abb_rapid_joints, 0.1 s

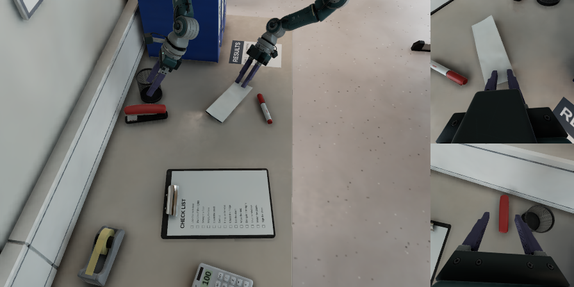R joints 79 37 -124 58 62 -56 -59, 447 -415 151, 23 -53 -82, -96 -27 -10, 58. L joints 29 -6 -111 58 -23 -43 92, 253 -132 15, 54 -46 -70, -65 -76 0, 22. Torso joints 822. Camera 1210 -101 926, -59 -8 -81, -13 99 0
T_ROB_R: MoveAbsJ [79.1,37.2,-123.7,58.2,62.2,-56.3,-59.2], vmax, fine, tool0;
T_ROB_R: g_MoveTo 58.4;
T_ROB_L: MoveAbsJ [28.7,-6.1,-110.7,58.0,-22.5,-42.8,92.0], vmax, fine, tool0;
T_ROB_L: g_MoveTo 21.6;
Set_torso [821.7];

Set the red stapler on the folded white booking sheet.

T_ROB_R: MoveAbsJ [77.4,38.5,-121.7,57.6,56.2,-55.4,-61.4], vmax, fine, tool0;
T_ROB_L: MoveAbsJ [28.7,-6.1,-110.8,57.9,-22.1,-42.7,91.8], vmax, fine, tool0;
